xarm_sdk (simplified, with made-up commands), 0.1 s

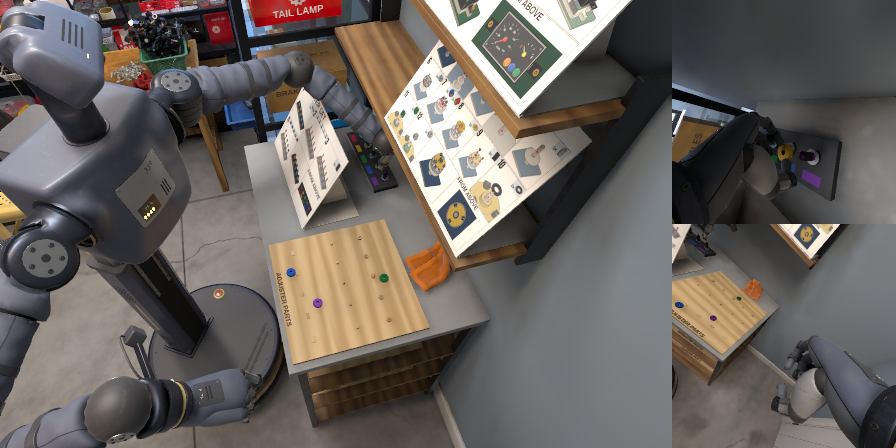R 442 -300 352, 0 1 -100, 76 65 0, 11, tips 17 28 107, 17 66 108, 6 43 74, -10 40 66, -21 39 60. L 500 572 73, -23 0 -97, -14 -99 4, 11, tips 17 -28 107, 18 -65 107, 7 -45 62, -10 -43 56, -22 -42 51. Base. Camera 661 -401 1082, -19 55 -81, 95 31 -1
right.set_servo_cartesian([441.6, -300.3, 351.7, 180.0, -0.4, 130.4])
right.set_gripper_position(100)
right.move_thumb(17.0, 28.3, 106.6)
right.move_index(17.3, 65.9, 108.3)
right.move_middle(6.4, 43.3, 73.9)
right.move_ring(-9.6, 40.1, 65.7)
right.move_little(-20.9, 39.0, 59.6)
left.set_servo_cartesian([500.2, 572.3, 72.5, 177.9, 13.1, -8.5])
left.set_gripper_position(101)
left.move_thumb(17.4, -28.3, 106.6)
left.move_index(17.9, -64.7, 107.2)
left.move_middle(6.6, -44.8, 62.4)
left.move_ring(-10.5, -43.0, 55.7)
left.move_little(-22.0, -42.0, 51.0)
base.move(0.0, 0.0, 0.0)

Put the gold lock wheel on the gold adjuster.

right.set_servo_cartesian([441.6, -300.4, 351.6, 180.0, -0.3, 130.4])
right.set_gripper_position(103)
right.move_thumb(17.0, 28.4, 106.6)
right.move_index(17.1, 65.8, 108.2)
right.move_middle(6.4, 43.4, 73.1)
right.move_ring(-9.6, 40.0, 65.7)
right.move_little(-21.3, 39.1, 58.9)
left.set_servo_cartesian([465.1, 620.8, 73.2, 177.2, 12.4, -9.7])
left.set_gripper_position(0)
left.move_thumb(17.4, -32.1, 104.8)
left.move_index(18.7, -59.6, 105.3)
left.move_middle(6.6, -44.8, 62.3)
left.move_ring(-10.7, -43.4, 55.4)
left.move_little(-21.4, -41.3, 51.1)
